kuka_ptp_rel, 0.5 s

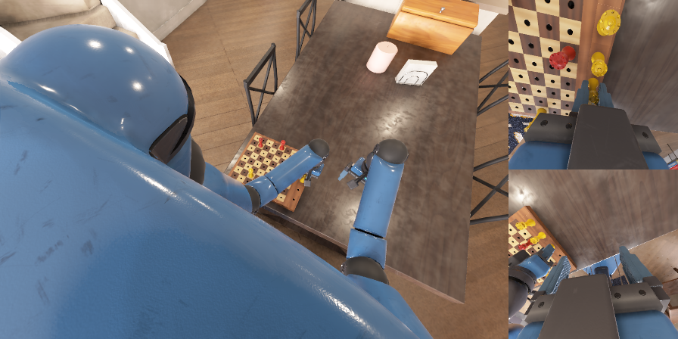R joints -24 25 85 0 -110 24, 532 -11 206, 0 0 -100, 0 -100 0, 94. L joints -8 12 78 0 -90 25, 507 158 63, 0 0 -100, 29 -96 0, 19. Torso joints 766. Camera 76 44 911, 32 31 -89, 69 -72 0

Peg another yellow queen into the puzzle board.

R: PTP_REL {A1 -0.05, A2 -0.01, A3 0.05, A4 -0.03, A5 -0.03, A6 0.04}
L: PTP_REL {A1 2.87, A2 -4.79, A3 11.96, A4 0.02, A5 -7.14, A6 -2.90}
L: GRIP(0.3)
